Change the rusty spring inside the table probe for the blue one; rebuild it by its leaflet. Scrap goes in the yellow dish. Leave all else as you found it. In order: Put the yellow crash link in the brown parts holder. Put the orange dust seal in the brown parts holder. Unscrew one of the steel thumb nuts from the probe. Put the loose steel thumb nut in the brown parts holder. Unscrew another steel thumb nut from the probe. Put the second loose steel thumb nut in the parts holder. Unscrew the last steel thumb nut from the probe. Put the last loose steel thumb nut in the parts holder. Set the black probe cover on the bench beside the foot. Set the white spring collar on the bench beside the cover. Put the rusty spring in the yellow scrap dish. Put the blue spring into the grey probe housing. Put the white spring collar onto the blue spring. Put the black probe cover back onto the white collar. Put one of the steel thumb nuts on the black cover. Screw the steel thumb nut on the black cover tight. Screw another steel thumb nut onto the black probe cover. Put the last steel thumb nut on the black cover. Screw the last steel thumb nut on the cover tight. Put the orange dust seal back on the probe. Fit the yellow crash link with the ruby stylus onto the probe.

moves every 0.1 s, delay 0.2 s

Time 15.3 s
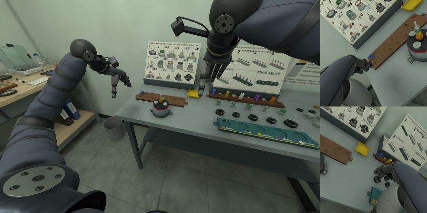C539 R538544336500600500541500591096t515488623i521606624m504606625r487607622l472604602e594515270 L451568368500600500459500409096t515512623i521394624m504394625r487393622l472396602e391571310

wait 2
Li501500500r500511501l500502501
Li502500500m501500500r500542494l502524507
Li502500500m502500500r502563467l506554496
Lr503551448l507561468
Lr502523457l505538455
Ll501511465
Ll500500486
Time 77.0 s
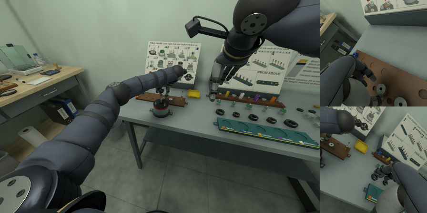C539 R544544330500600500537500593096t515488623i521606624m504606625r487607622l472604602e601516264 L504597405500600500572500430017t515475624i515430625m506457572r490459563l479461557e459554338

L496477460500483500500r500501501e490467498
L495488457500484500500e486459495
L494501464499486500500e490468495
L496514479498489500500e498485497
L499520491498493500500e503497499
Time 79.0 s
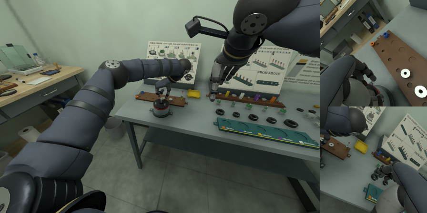C539 R544544330500600500537500593096t515488623i521606624m504606625r487607622l472604602e602516264 L505590389500600500594500465017t516475625i515430625m506457574r490460566l479461559e463535334

L471500486i499508499e472486498
L478500513t500499500i500503499
L498501535t501500500i500501500
L517501533t500498500
L528500514t509492500
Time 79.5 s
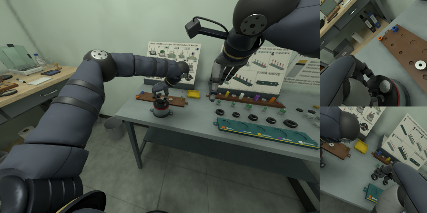C539 R544544330500600500537500593096t515488623i521606624m504606625r487607622l472604602e602516265 L499590382500600501594500465019t515478625i515430625m506457574r490460566l479461559e454528334

L521501487
L501499465t501499500e486487498
L482497467e469485499
L469499480i494502499
L476498503i494506499
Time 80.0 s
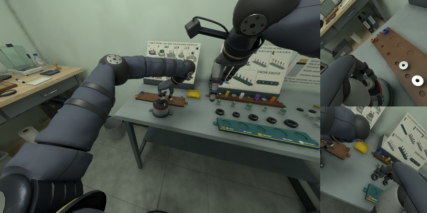C539 R544545330500600500537500593096t515488623i521606624m504606625r487607622l472604602e601516263 L506590383501600502594500465018t515475625i521429626m506457574r490460566l479461559e461529332

L496499532
L517502534t499499500i500501500
L529503516t508493500i501500500
L522502488t505493499
L501498464t501498500e487488498
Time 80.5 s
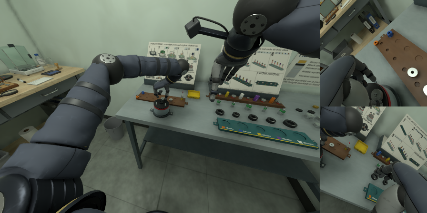C539 R544544330500600500537499593096t515488623i521606624m504606625r487607622l472604602e602516265 L502589389500600500594500465023t511481625i514431626m506457574r490460566l479461559e460531334

L481496466e470485499
L468498481t499501500i496501499e469492501
L478498510i498505499e486501502
L499500535e515509502
L518503533i499501500e534512501
